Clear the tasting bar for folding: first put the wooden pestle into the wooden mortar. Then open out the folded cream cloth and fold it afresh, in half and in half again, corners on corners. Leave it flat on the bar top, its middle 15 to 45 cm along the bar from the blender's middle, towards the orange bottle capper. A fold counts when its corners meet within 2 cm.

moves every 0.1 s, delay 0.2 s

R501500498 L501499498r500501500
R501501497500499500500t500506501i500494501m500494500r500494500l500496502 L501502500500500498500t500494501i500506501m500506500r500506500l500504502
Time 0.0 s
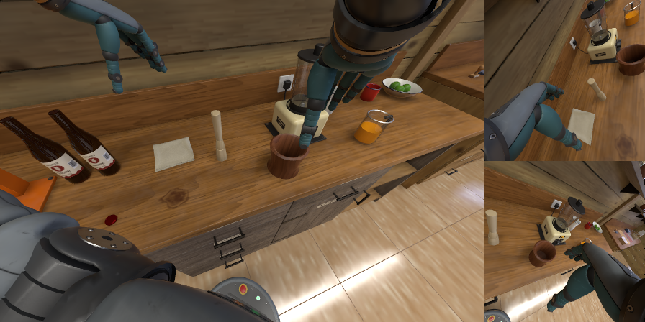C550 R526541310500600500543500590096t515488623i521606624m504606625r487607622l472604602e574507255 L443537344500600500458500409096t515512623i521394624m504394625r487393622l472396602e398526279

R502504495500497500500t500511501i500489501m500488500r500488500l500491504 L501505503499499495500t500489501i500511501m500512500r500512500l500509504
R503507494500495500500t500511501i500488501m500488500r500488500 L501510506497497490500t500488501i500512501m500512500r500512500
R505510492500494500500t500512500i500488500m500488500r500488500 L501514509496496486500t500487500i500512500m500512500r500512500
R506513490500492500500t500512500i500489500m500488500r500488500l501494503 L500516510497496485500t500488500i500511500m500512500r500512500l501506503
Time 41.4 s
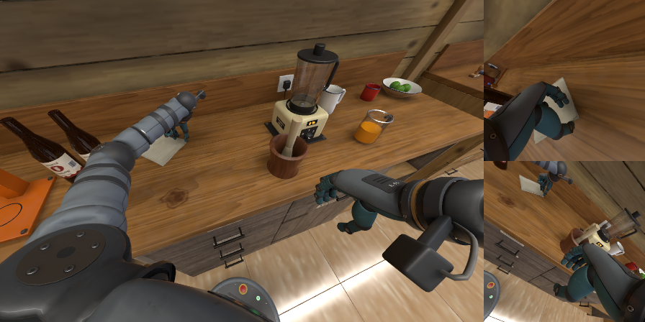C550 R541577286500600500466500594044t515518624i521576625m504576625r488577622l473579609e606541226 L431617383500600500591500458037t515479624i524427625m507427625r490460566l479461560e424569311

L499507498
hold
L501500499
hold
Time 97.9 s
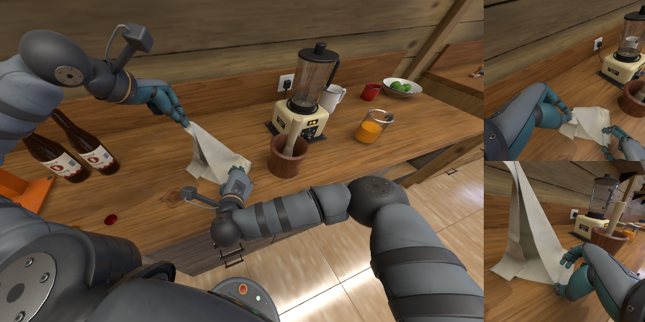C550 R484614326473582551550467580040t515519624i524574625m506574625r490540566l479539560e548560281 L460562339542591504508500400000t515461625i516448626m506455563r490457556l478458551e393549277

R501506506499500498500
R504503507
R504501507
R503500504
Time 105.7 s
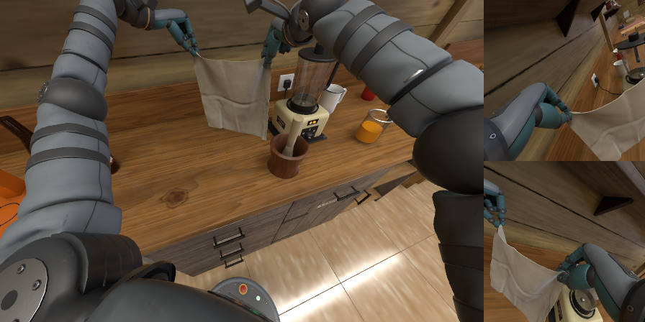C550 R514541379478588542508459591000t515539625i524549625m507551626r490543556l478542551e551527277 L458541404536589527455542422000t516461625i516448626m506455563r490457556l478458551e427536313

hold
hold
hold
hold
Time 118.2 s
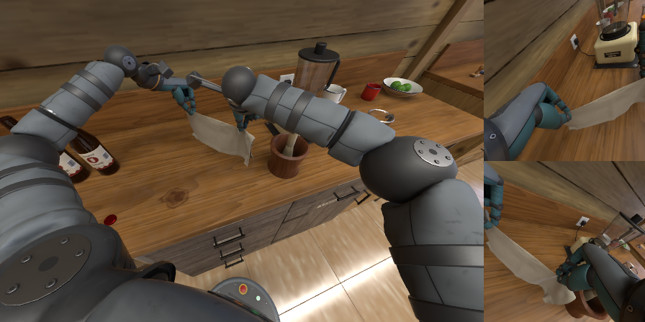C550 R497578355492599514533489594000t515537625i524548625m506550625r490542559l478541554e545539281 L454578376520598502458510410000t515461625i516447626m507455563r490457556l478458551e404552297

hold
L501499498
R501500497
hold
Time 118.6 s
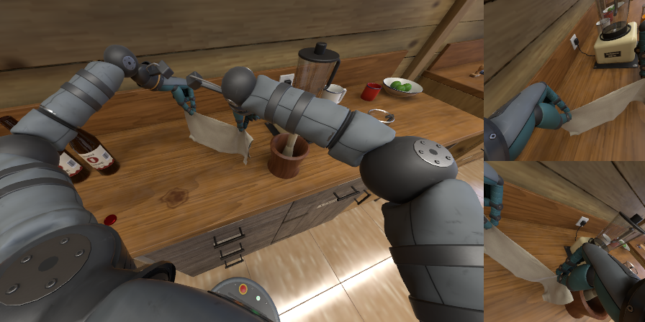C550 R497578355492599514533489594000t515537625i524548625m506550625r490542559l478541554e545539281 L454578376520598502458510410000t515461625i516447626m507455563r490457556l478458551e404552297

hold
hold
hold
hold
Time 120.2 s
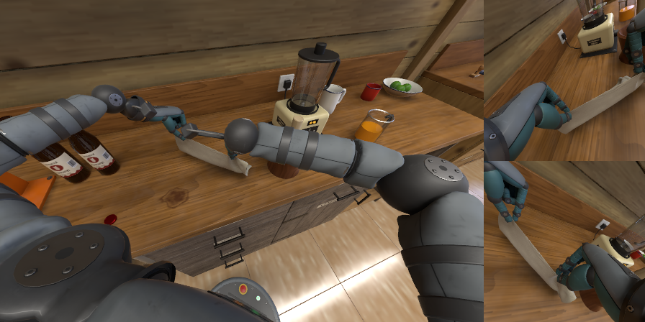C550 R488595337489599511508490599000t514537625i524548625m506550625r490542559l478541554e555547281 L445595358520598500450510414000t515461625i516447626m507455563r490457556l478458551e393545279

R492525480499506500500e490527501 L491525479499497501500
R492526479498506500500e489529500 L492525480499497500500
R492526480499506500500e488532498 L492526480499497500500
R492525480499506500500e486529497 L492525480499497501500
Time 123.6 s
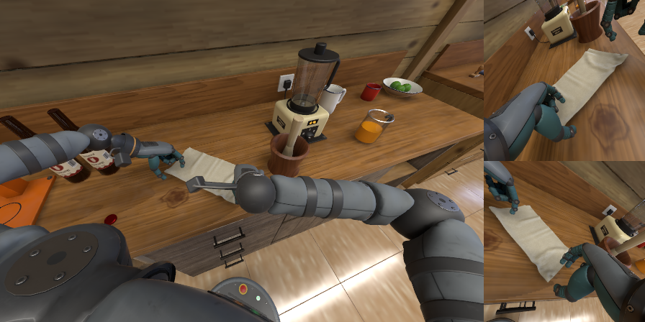C550 R499602312488599503500497600044t515517624i524576626m506576625r490540566l479539560e575559272 L439610337511599492425503434035t515488624i515418625m507456575r490460566l479461559e391544269

R545480489501488498500e541493463 L515496504503518501500
R542480483499490497500 L515496505503517501500
R539480476498491495500 L515496505502517501500
R537479473499492494500 L516496504502518500500
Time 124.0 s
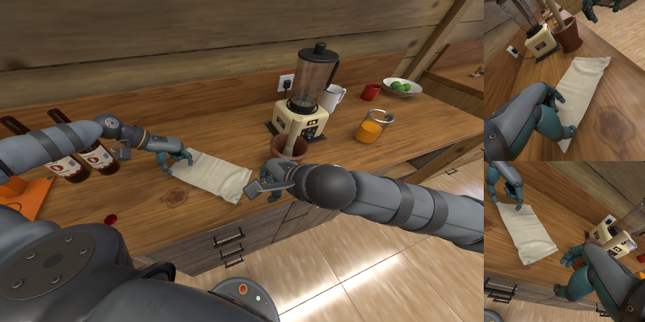C550 R521592307491600503480495598044t515517624i524576626m506576625r490540566l479539560e593554256 L446608340507600493408504460035t515488624i515418625m507456575r490460566l479461559e393547278

R535480473499492495500 L516497504502518500500
R530483477499493495500 L515498504502518501500
R523488483499495496500 L516499503502517501500
R513494490 L516501503502517501500
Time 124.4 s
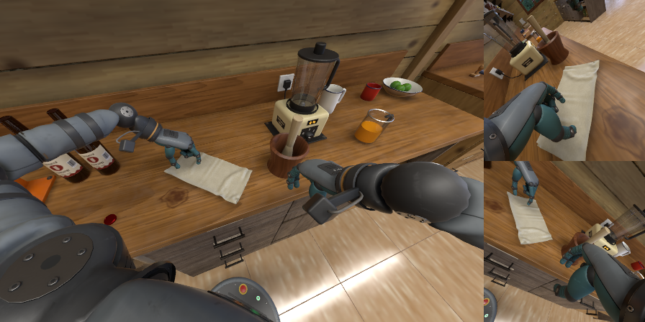C550 R535584297497600501469498595044t515517624i524576626m506576625r490540566l479539560e603548239 L452607342505600494401504483035t515488624i515418625m507456575r490460566l479461559e397550287

L515503503502518501500
L515504502503518501500
L516504501503517501500
L516504501502517501500
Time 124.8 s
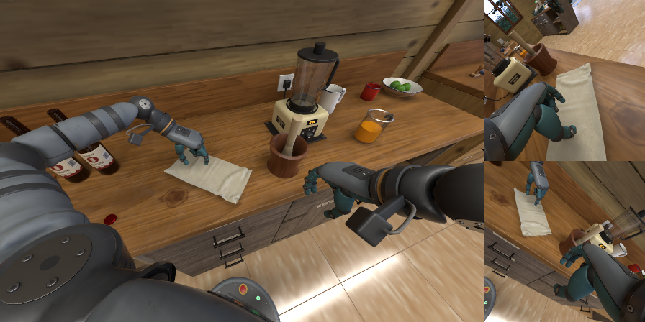C550 R539582294500600501466499594044t515517624i524576626m506576625r490540566l479539560e604548236 L458608344502600496401503511035t515488624i515418625m507456575r490460566l479461559e403554296

L515504501502517501500
L513503501502514500500
L510502500501511500500
L505501499
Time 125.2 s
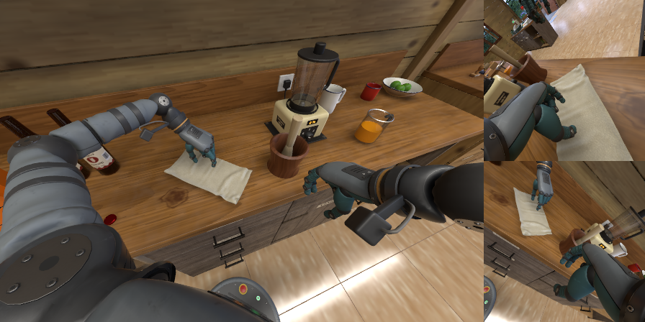C550 R539582294500600500466500594044t515517624i524576626m506576625r490540566l479539560e604548236 L465610345500600499407501536035t515488624i515418625m507456575r490460566l479461559e409556303

hold
L501499498501500500500
hold
L500499499
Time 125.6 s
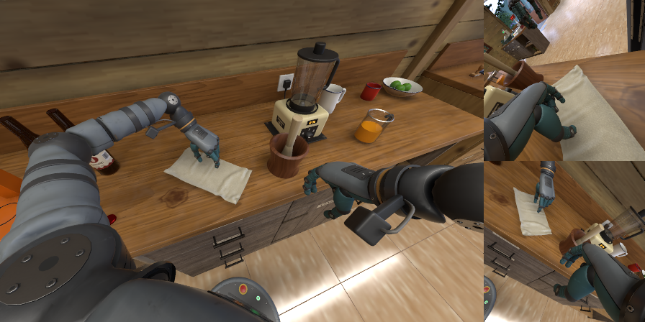C550 R539582294500600500466500594044t515517624i524576626m506576625r490540566l479539560e604548236 L467610345500600500409500542035t515488624i515418625m507456575r490460566l479461559e411557304

L499501499
L498507496500500501500
L496514492
L496515492
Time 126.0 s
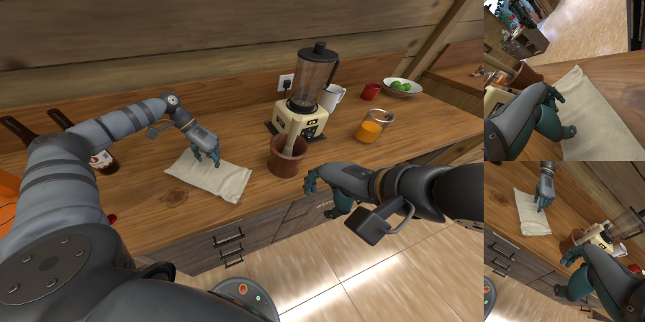C550 R539582294500600500466500594044t515517624i524576626m506576625r490540566l479539560e604548236 L466611345500600500409500542035t515488624i515418625m507456575r490460566l479461559e411557304

L497512495
L499510497
L500508498
L500505498
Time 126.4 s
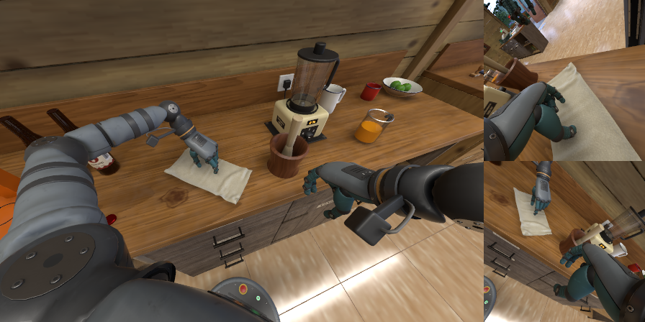C550 R539582294500600500466500594044t515517624i524576626m506576625r490540566l479539560e604548236 L465617343499600500409499542035t515488624i515418625m507456575r490460566l479461559e410558303

L500501499
hold
hold
Lt500494500i500505500
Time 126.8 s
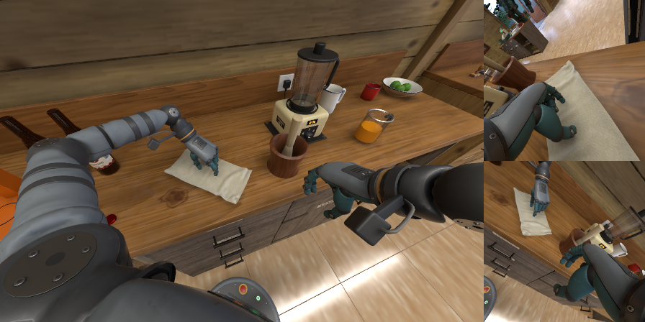C550 R539582294500600500466499594044t515517624i524576626m506576625r490540566l479539560e604548236 L465619343500600500409500542035t515488624i515418625m507456575r490460566l479461559e410559303

L501500499501500501500
Lt500494500i500505500
Lt500496500i500505500
L500501499500500500500t500496500i501505500
Lt500496500i501505500
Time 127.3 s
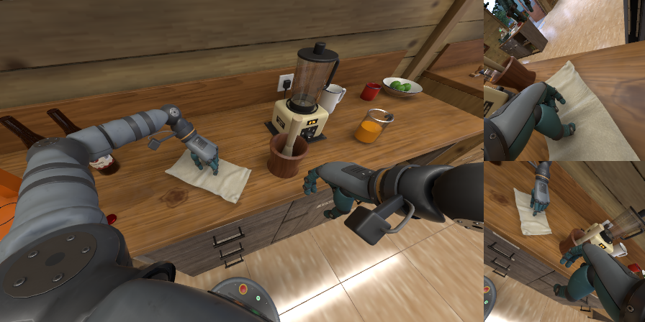C550 R539582294500600500466500594044t515517624i524576626m506576625r490540566l479539560e604548236 L465619343499600501410499543027t515482625i515422625m507456575r490460566l479461559e410559303

Lt500496500i500505500
Lt500496500i500505500
Lt500495500i500505500
Lt500495500i500505500
Lt500495500i500505500
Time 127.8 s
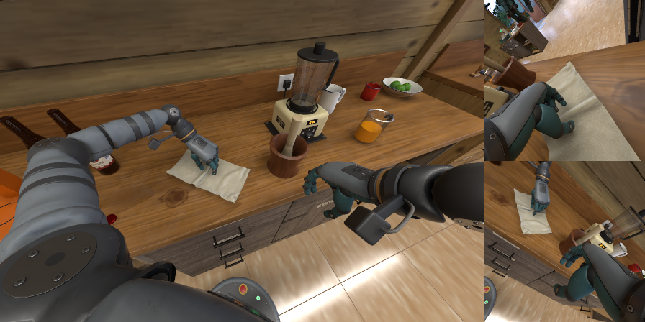C550 R539582294500600500466499594044t515517624i524576626m506576625r490540566l479539560e604548236 L465619343499600501410499543020t515477625i515428625m507456575r490460566l479461559e410559303

Lt500495500i500505500
Lt500495500i500506500
Lt500495500i500506500
L499501498t500495500i501506500
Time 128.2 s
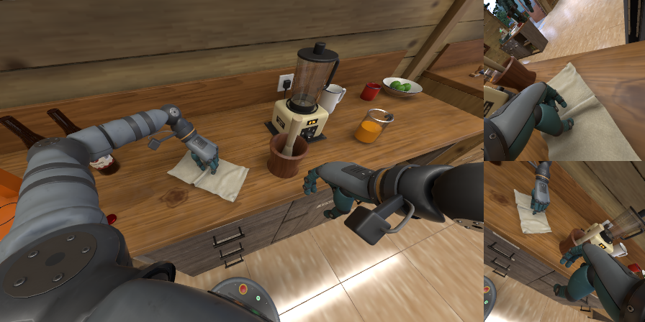C550 R539582294500600500466499594044t515517624i524576626m506576625r490540566l479539560e604548236 L465619343499600501410499543011t515471625i515433626m507456575r490460566l479461559e410559303

Lt500494500i501507500
Lt500494500i501507500
Lt500493499i501507499
Lt500493499i501508499
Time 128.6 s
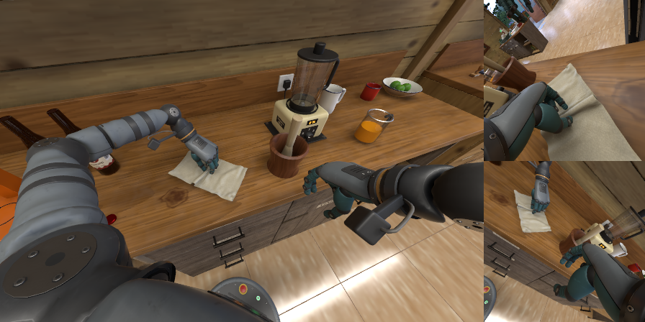C550 R539582294500600500466499594044t515517624i524576626m506576625r490540566l479539560e604548236 L465619343499600501410499543004t515466625i515438626m507456575r490460566l479461559e409559303

Lt500493499i501507499
hold
Lt500494500i500501500
Li500503499
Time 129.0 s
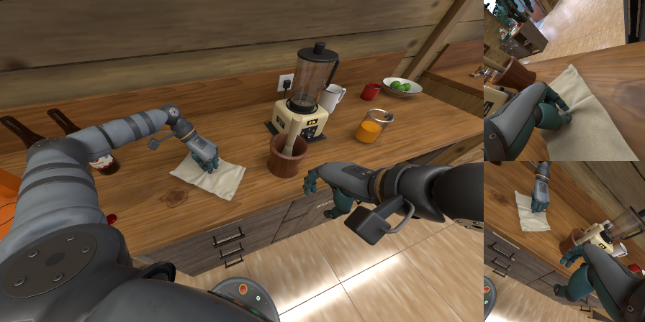C550 R539582294500600500466499594044t515517624i524576626m506576625r490540566l479539560e604548236 L465619343499600501410499543000t515462625i516443626m507456575r490460566l479461559e409559303

Lt500492497i501509497m500500499r500500499
L500502499t501487495i502515495m500500497r500500497l500500498
Lt501485494i503517494
Lm500500497r500500497l501500497
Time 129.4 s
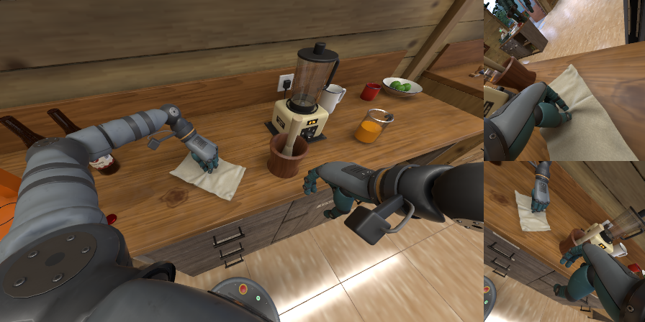C550 R539582294500600500466499594044t515517624i524576626m506576625r490540566l479539560e604548236 L465618343499600501409499543000t515461625i516444626m507456574r490460565l479461559e410559303

Lm500500497r500500497
Lm500500497l501499498
Lm500500497r500500497l500500498
Lm500500497l500500498
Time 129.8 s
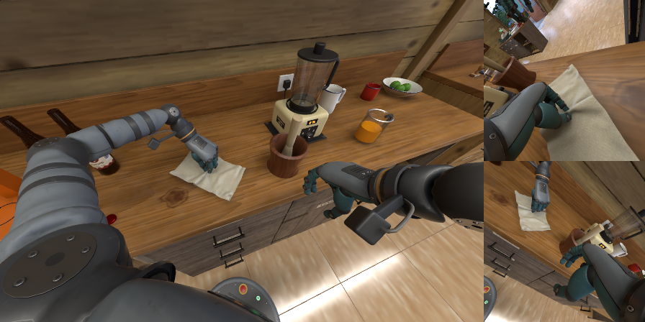C550 R539582294500600500466500594044t515517624i524576626m506576625r490540566l479539560e604548236 L465618343499600501410499543000t515461625i516444626m507456570r490460561l479460556e410559303

L500497498m500500497r500499497l500500498
L500488498m500500497l500499498
L500478499m500500497r500499498l500499498
R500499498 L500471499m500500497r500499498e500489502
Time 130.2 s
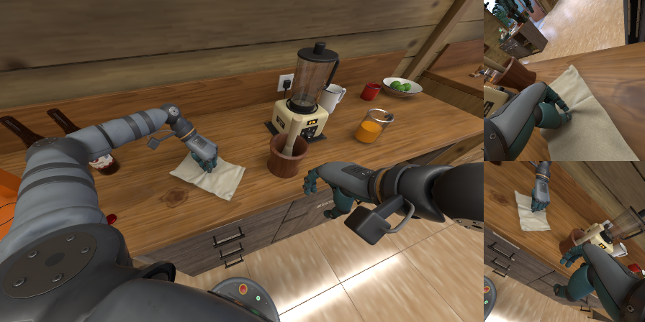C550 R539582294500600500466500594044t515517624i524576626m506576625r490540566l479539560e604548236 L465616343499600501410499543000t515460625i516445626m507456566r490459558l479460553e409558303

L500468499m500499498l500499499
L500468498r499499499l500499499
L500469499m500499499r499499499
L499469501499500499500
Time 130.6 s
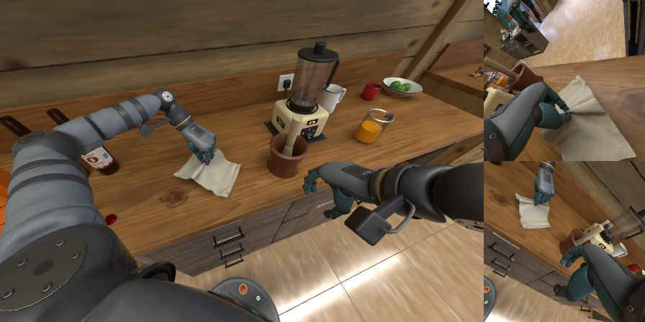C550 R539582294500600500466500594044t515517624i524576626m506576625r490540566l479539560e604547236 L465603343499600501410499543000t515460625i516445626m507455563r490458556l478459551e408554302

L497469502
L495470504r500499500
L494472504
L494475504
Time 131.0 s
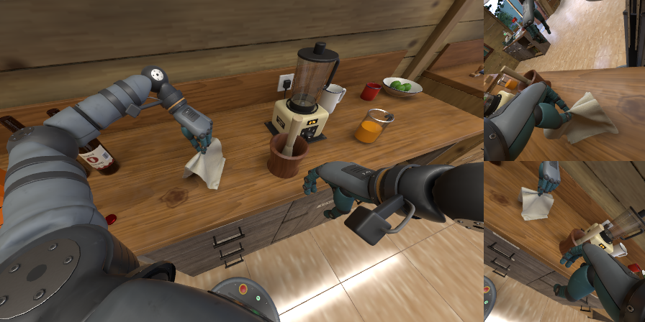C550 R539582294500600500466500594044t515517624i524576626m506576625r490540566l479539560e604548236 L463590345500600500409500542000t515460625i516445626m507455563r490457556l478458551e409551303

L496482503
L498491501
L500498499
hold
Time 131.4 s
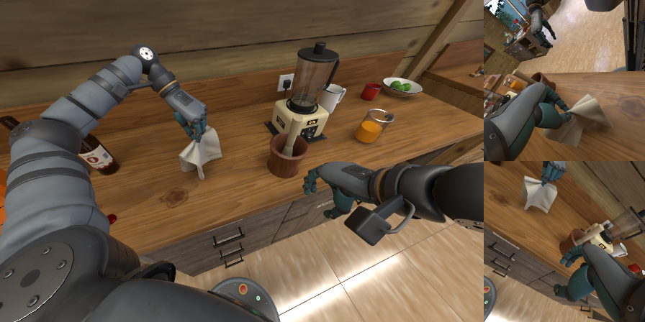C550 R539582294500600500466500594044t515517624i524576626m506576625r490540566l479539560e604548236 L461582346500600500409500542000t515460625i516445626m507455563r490457556l478458551e411550305

hold
hold
hold
L500500498
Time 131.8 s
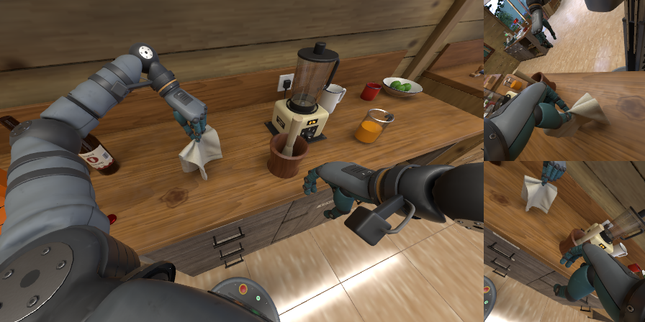C550 R539582294500600500466500594044t515517624i524576626m506576625r490540566l479539560e604548236 L461582346500600500409500543000t515460625i516445626m507455563r490457556l478458551e411550305

hold
L500500499
hold
hold
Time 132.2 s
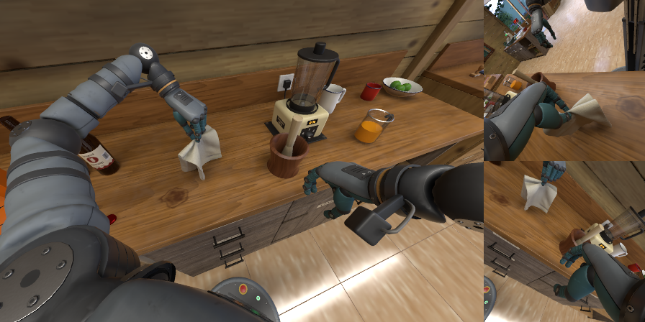C550 R539582294500600500466500594044t515517624i524576626m506576625r490540566l479539560e604548236 L461583346500600500409500543000t515460625i516445626m507455563r490457556l478458551e411550305

hold
hold
hold
hold
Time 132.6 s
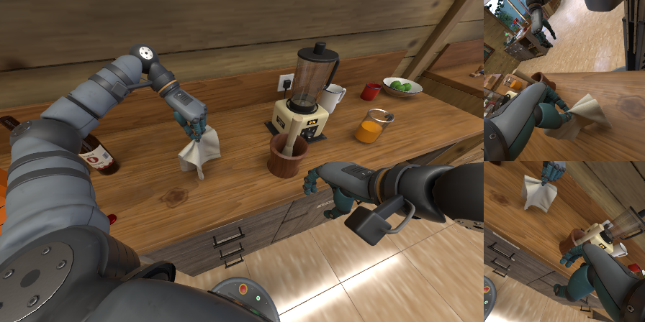C550 R539582294500600500466500594044t515517624i524576626m506576625r490540566l479539560e604548236 L461583347500600500409500543000t515460625i516445626m507455563r490457556l478458551e411550305

hold
hold
hold
hold
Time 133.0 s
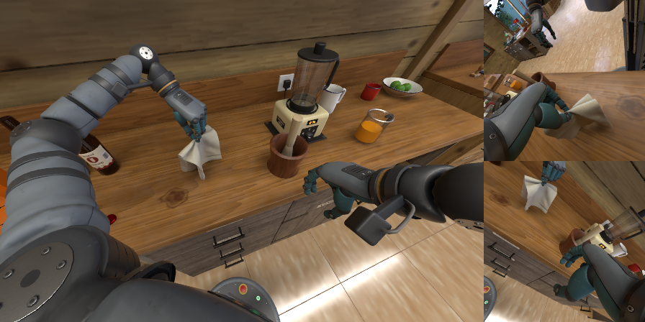C550 R539582294500600500466500594044t515517624i524576626m506576625r490540566l479539560e604548236 L461583347500600500410500543000t515460625i516445626m507455563r490457556l478458551e411550305

hold
hold
hold
hold
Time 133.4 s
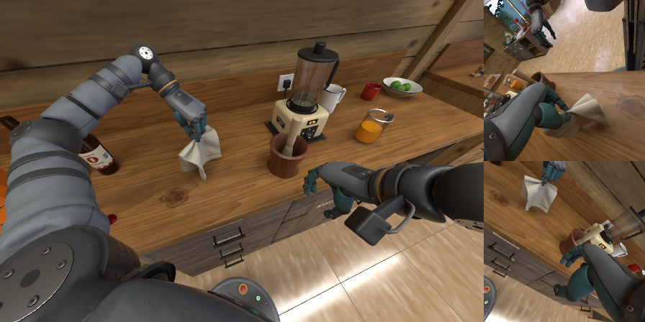C550 R539582294500600500466500594044t515517624i524576626m506576625r490540566l479539560e604548236 L461583347500600500410500543000t515460625i516445626m507455563r490457556l478458551e411550305

hold
hold
hold
hold
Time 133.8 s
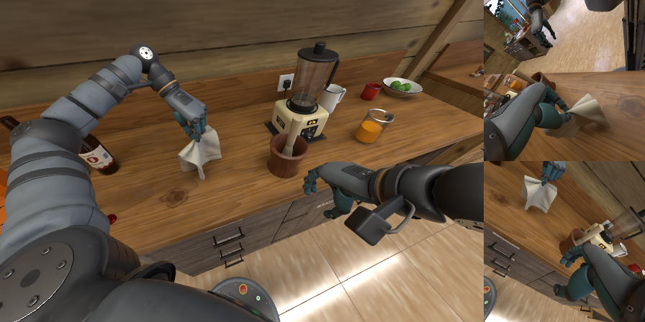C550 R539582294500600500466500594044t515517624i524576626m506576625r490540566l479539560e604548236 L461583347500600500409500543000t515460625i516445626m507455563r490457556l478458551e411550305

hold
hold
hold
hold
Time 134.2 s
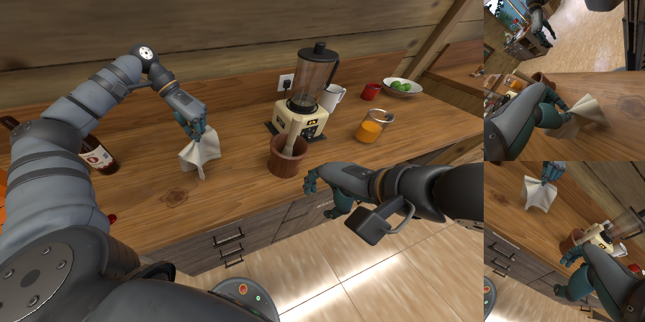C550 R539582294500600500466500594044t515517624i524576626m506576625r490540566l479539560e604548236 L461583347500600500409500543000t515460625i516445626m507455563r490457556l478458551e411550305

hold
hold
hold
hold
hold
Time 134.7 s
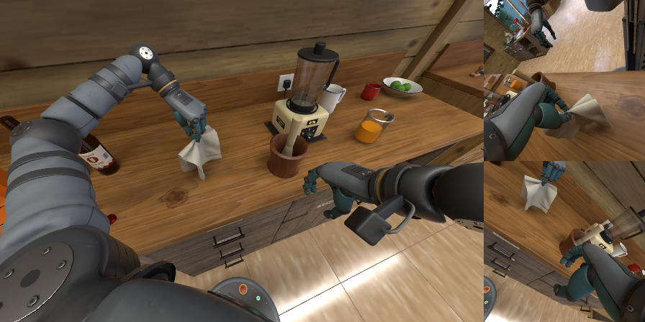C550 R539582294500600500466500594044t515517624i524576626m506576625r490540566l479539560e604548236 L461583347500600500409500543000t515460625i516445626m507455563r490457556l478458551e411550305

hold
L492499503
L484499508501500501500
L481502510502500503500
L484506508
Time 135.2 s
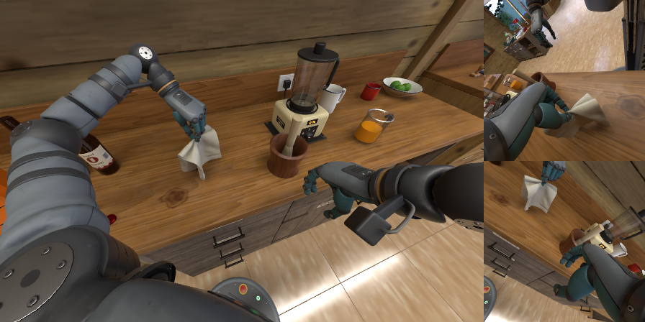C550 R539582294500600500466500594044t515517624i524576626m506576625r490540566l479539560e604548236 L458583348500600500409500542000t515460625i516445626m507455563r490457556l478458551e411550305

L499511501501500503500
L515514493501500503500
L524514489502500503500
L526511488502500502500
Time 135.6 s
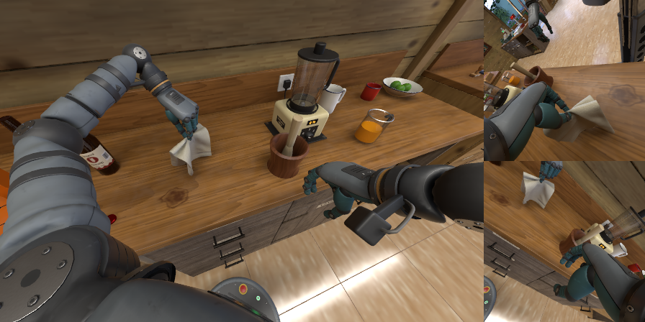C550 R539582294500600500466500594044t515517624i524576626m506576625r490540566l479539560e604548236 L455586350496600502410495542000t515460625i516445626m507455563r490457556l478458551e412550305

L526510487501500502500
L525510487501500502500e504500504
L525512488501500502500e505500504
L524513488501500501500
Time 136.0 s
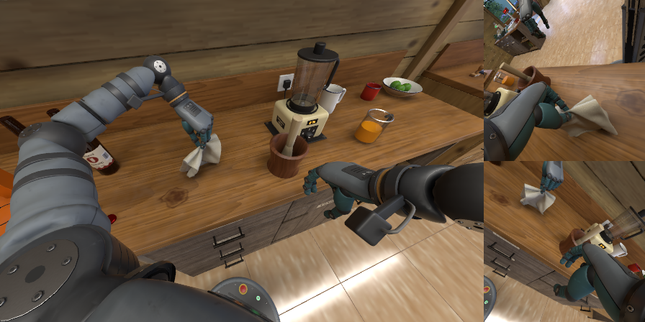C550 R539582294500600500466500594044t515517624i524576626m506576625r490540566l479539560e604548236 L466592346492600503410491542000t515460625i516445626m507455563r490457556l478458551e412551306

L523515488501500502500
L523516489501500502500
L523517489502500503500
L522518489503500504500
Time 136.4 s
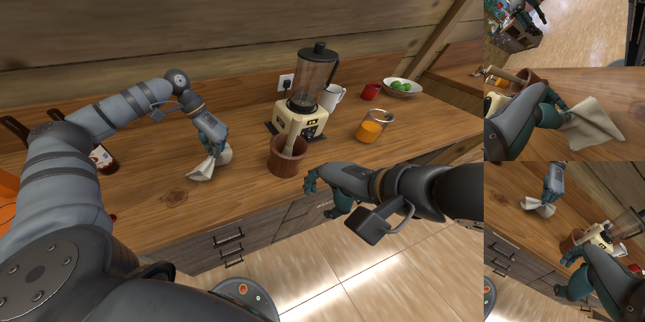C550 R539582294500600500466500594044t515517624i524576626m506576625r490540566l479539560e604547236 L476598341489599505410487542000t515460625i516445626m507455563r490457556l478458551e415553308

L521519490503500506500
L520520490504500508500
L520520490505500509500
L520520490505500509500
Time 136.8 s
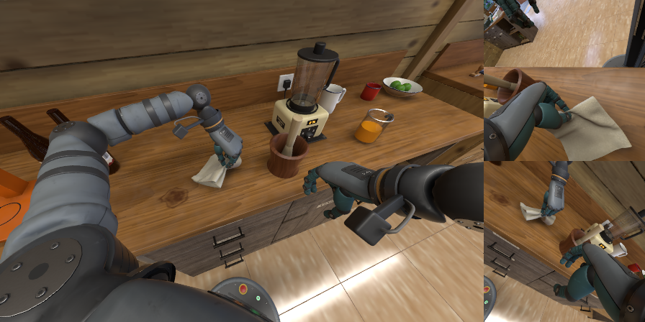C550 R539582294500600500466500594044t515517624i524576626m506576625r490540566l479539560e604547236 L485607338481598509412479542000t515460625i516445626m507455563r490457556l478458551e421555312

L517519490504500508500
L514516491503500506500e518502508
L508509495502500503500
L503502498501500501500
